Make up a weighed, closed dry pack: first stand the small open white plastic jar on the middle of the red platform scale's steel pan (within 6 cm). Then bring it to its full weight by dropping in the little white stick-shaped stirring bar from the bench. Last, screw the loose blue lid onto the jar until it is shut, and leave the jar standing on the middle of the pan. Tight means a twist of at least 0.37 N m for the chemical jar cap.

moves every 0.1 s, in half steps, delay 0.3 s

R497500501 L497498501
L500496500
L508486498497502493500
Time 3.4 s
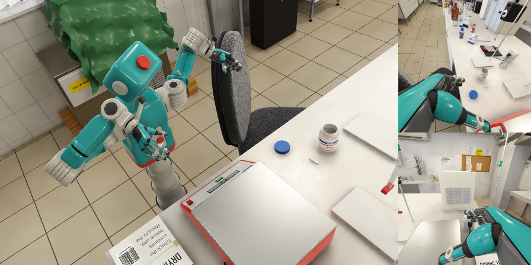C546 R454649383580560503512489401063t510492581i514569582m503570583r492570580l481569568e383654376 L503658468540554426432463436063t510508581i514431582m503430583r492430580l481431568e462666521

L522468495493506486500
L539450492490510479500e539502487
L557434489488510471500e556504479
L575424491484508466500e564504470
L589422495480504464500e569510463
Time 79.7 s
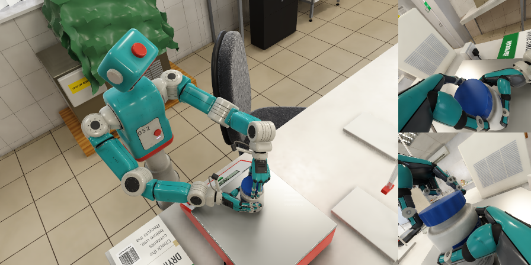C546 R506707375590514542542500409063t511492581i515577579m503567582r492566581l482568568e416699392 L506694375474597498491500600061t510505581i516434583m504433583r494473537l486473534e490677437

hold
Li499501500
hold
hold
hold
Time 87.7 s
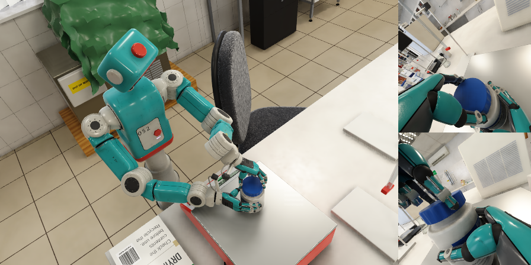C546 R506707375590514542542500409063t513494581i514577579m503567583r492566580l482568568e416700392 L506694374497597477400499510053t511499583i517435583m504436583r494474538l486473534e485684433

L498500503500536500500
L498500503498530499500t499465493r500499500l500499499
L496500502498524499500
L496500502500520500500
L497500501500518500500
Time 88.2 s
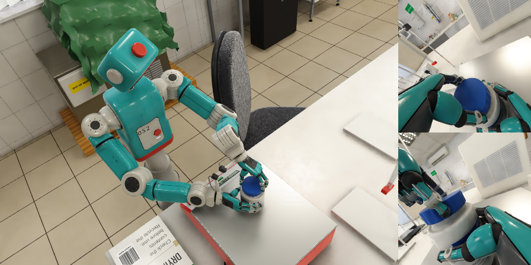C546 R506707375590514542542500409063t513494581i514577579m503567583r492566580l482568568e416699392 L506694374490597478409499541053t511499583i516435583m504436583r494473538l486473534e489685438

L498500503500518500500
L498500503500518500500
L496500502500520500500
L496500502500520500500
L496500502500518500500t498465493m501521497r500499499
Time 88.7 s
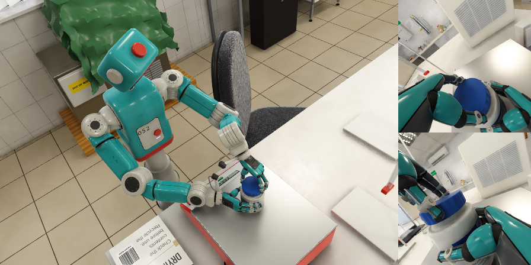C546 R506707375590514542542500409063t512494581i514577579m503567583r492566580l482568568e416699392 L506694374486597481417499556053t511499582i516436583m504436583r494473538l486472534e490685440

L496500502498518499500
L496500502498520499500
L496500502500520500500
L496498502500514500500t495465493
L496498502500510500500
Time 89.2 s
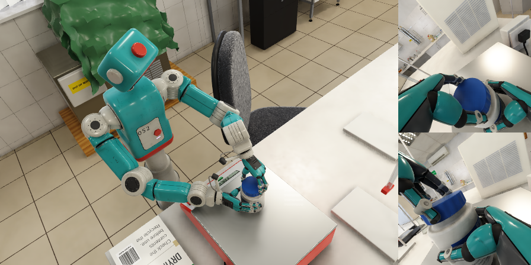C546 R506707375590514542542500409063t512494581i514577579m503567583r492566580l482568568e416700392 L506694375483597483428499569053t512499583i516435583m503436583r494472537l486472534e491685441

L496500502500508500500
L496500502500508500500
L494498501500508500500t493465493m502521497
L494498501500508500500
L496500502500508500500
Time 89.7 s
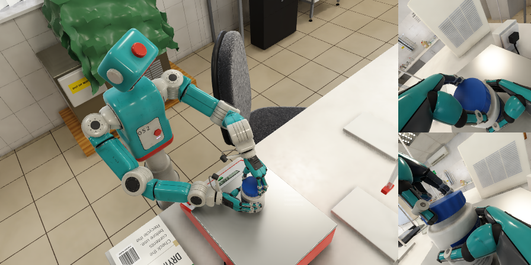C546 R507707375590514541542500409063t513494581i514577578m503567583r492566580l482568568e416700392 L506694375481597485435499576053t512499583i516435583m503436583r494472537l486472534e491684441

L495500504500508500500
L495500504500508500500t492465493
L496500502500508500500
L496500502500508500500
Ri501500500 L494500501500510500500t501465494i497518501m502522497
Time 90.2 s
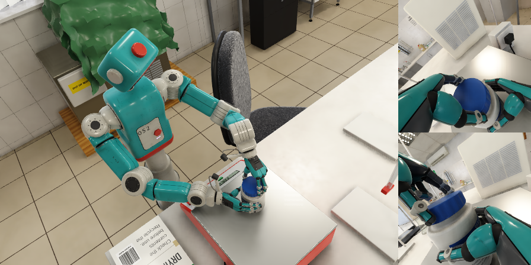C546 R506707374590514541542500409063t513493581i514577578m503567583r492566580l482568568e416700392 L506694375480597486439499579053t510499582i516435583m503436583r494472537l486472534e491684441

L494500501500514500500t504465494
L496500502500518500500
L496500502500520500500t504465494m501522497
L494500501500518500500
L494502501500514500500
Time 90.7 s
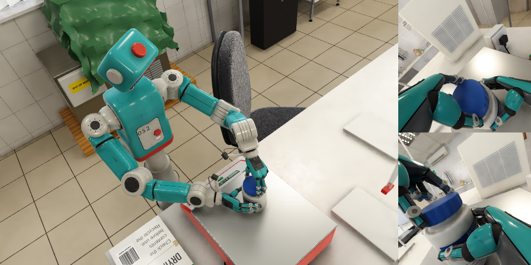C546 R506707374590514541542500409063t513495582i514576579m503566582r492565580l482568568e416699392 L506694375479597488447499585054t506499582i516436583m505436583r494472537l486472534e491683441

L494502501500512500500t503464494i497518500
L493502503500510500500
L493502503500508500500
L494502501500508500500
L494502501500510500500
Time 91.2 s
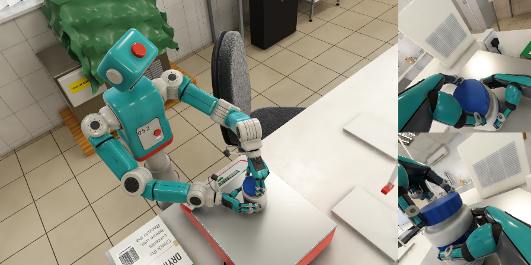C546 R506707374590514541542500409063t513495582i514576579m503566582r492564580l482568568e416700392 L506694375478597490457499590054t509500582i515436583m504436583r494472537l486472534e491682441

L493502503500514500500
L493502503499518502500
L493502503501520503500t497464494i499517501m501521498
L493502503502520501500
L493502503500516500500
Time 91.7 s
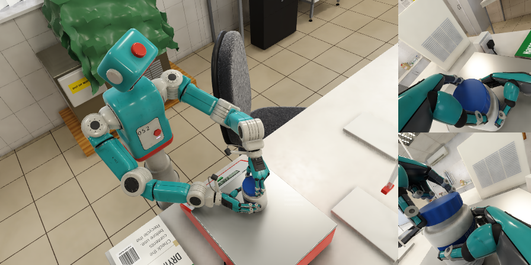C546 R506707374590514541542500409063t513495582i514576579m503566582r492564580l482568568e416700392 L506694375478597492465500594054t512500583i514436583m504436583r494472537l486472534e491681441

L493502503500512500500t494465493i500518501
L493502503502510501500
L493502503502510501500
L493502503500510500500t493465493m504522497
R496498502500500500500 L498500503500498500500
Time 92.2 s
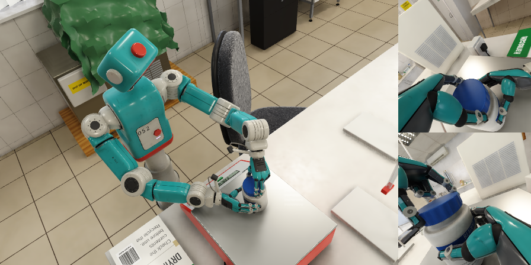C546 R506707374590514541541500409063t513496582i514576579m503566582r492564580l482568568e416700392 L506694375477597495476500597053t512499583i514435583m502436583r494472537l486472534e491680439

R496498502 Lt492465493
L495500504
hold
hold
Lt500465494
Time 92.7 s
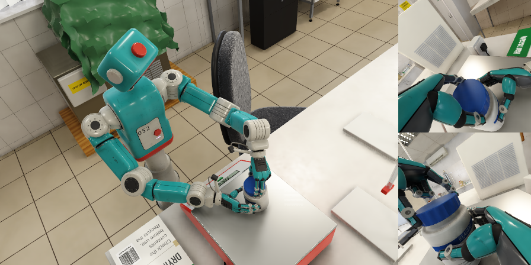C546 R506707373591515540540499408063t513495582i514576579m503564582r492562581l482568568e416700392 L507694375477597495475499597053t507499582i516436583m504436583r494472537l486472534e491679439

Rt500508500r500495500 Lt509465495m500522497
Rt501509500 Lt512465495
Rt501510500r500494500 Lt513464495i496515500
Rr500494499
Rm500491500 Lt513464494m499521497
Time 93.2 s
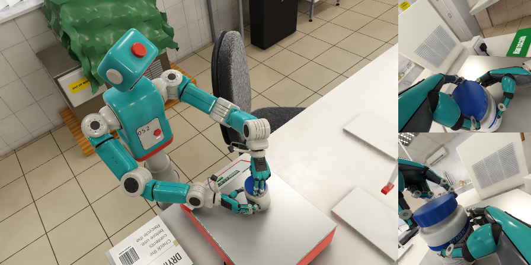C546 R506707373590515540541500409060t512499582i514576579m503563582r492559581l482568568e416700392 L507694375477597495476499597053t500499581i517438584m506436583r494472537l486472534e491679439

hold
Lt513463494i496516500
hold
hold
Rr500496500
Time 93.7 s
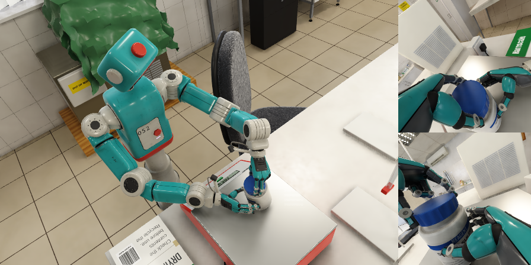C546 R505707373590514541541500409059t512500582i514576579m503561583r492556580l482568568e416700392 L507694375477597495476499597053t506500582i516437583m504436583r494472537l486472534e491679439

Rm500492499r500496499
Rr500495499
hold
Rm500492500
Rr500495499
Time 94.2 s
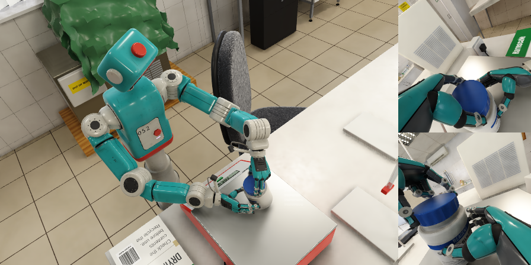C546 R505707373590514541541500409057t512501582i514576579m503560583r492555580l482568568e416700392 L507694375477597495477499597054t509500582i515437583m504437583r494472537l486472534e491679439

hold
hold
hold
hold
Lt504463493i498516501m500519498
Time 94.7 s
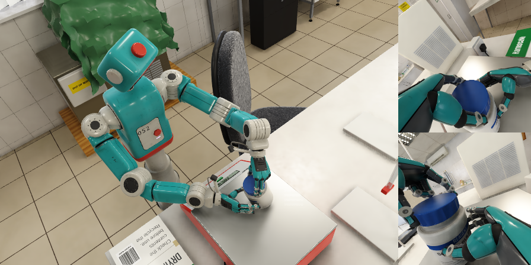C546 R506707373590514541541500409057t512501582i514576579m503558583r491552579l482568568e416700392 L507694375477597495476499597053t511500582i515437583m504437583r494472537l486472534e491679439

hold
hold
Lt502464494m502520498
hold
hold
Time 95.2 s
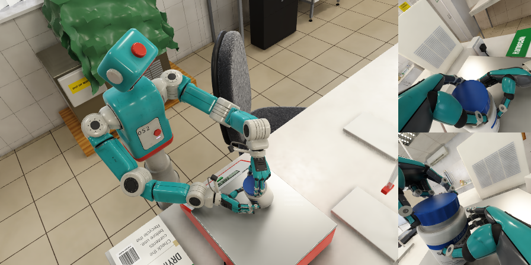C546 R506707373590514541541500409056t512501582i514576579m503558583r491552579l482568568e416700392 L507694375477597495476499597053t512500582i515436583m503437583r494472537l486472533e491679439

hold
hold
Lt501464494
hold
hold
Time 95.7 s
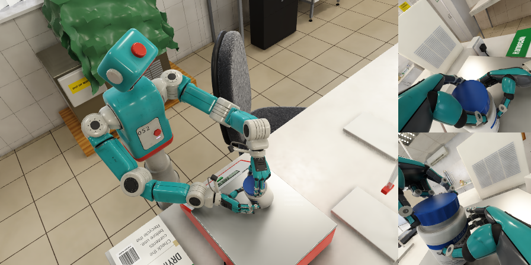C546 R506707373590515541541500409056t512501582i514576579m503558583r491552579l482568568e416700392 L507694375477597495476499597054t511500582i515436583m504436583r494472537l486472533e491679439

Rt501509500r500497499
Rt501510499r500496499
Rt501511499r500495499
Rt501511499r500494498
hold
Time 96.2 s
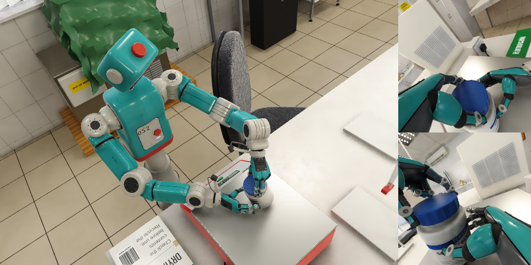C546 R506707373590515541541500409056t512501582i514576579m503558583r491552578l482568568e416700392 L507694375477597495476499597054t510500582i515436583m504436583r494472537l486472533e491679439

hold
hold
hold
hold
hold
hold
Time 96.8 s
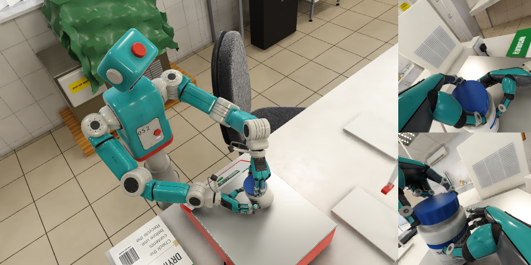C546 R506707373590515541541500409055t512502582i514576579m503558583r491551578l481568568e416700392 L507694375477597495476499597054t509500582i515436583m504436583r494472537l486472533e491679439

Rt501508499m500495499r500495499
Rt500503500m500498500r500498500
Rt500499500m500501500r500501500
Rt500497500i500504498m500503500r500503500l500503498
Rt500495500i500505497m500505500r500505500l500506496
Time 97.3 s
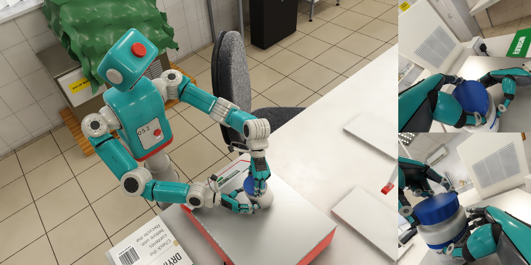C546 R506707373590515541541500409055t512502582i514576579m502559583r491552578l481568568e416700392 L507694375477597495476499597054t509500582i515436583m504436583r494472537l486472533e491679439

Rt500485496i500512490m500517496r500521499l499511491
Rt500479491i500510491m500527487r499531492l498512489
Rt499482489i500507493m500522488r501528490l499508492 Lt501465494i498517501m501521498
Rt497489492i500502497
Rt499496495i500502497l500502497
